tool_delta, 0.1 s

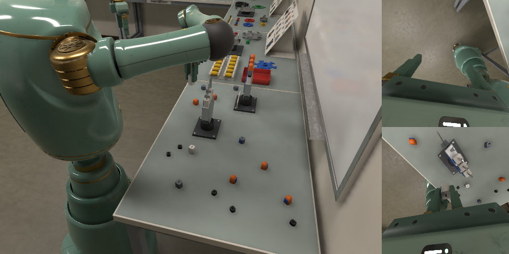R 2 470 907, 0 100 0, 73 0 -68, 21. L -315 407 1273, 0 100 0, 42 0 -91, 110. Base. Camera 711, 0 61 79, 100 0 0

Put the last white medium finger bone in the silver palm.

R517508479500500481479 L500500500 B500500500
